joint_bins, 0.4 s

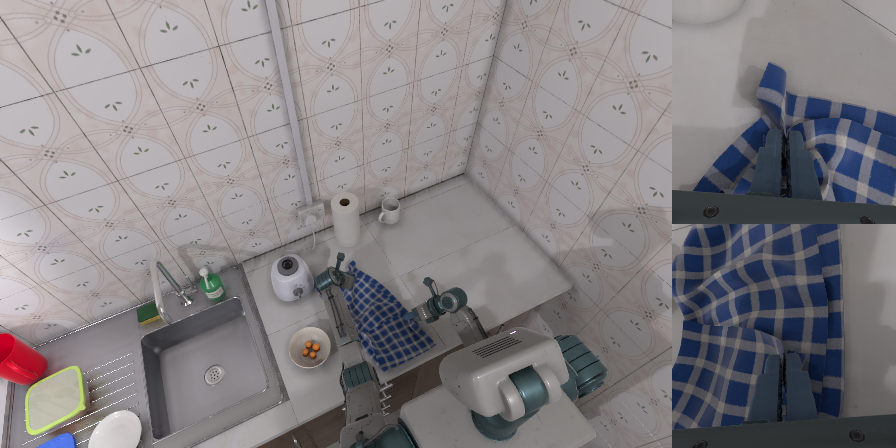R joints -1 0 114 34 -87 -2, 498 -126 907, 36 55 -75, 24 -83 -50, 3. L joints 37 -13 57 20 -67 -52, 762 -12 891, 38 -52 -77, -81 -59 0, 4. Torso joints 857. Camera -10 277 2236, 60 -20 -77, -41 -91 -8

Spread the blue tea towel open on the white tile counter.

128 128 128 128 128 128 5 124 129 133 130 125 125 102 128
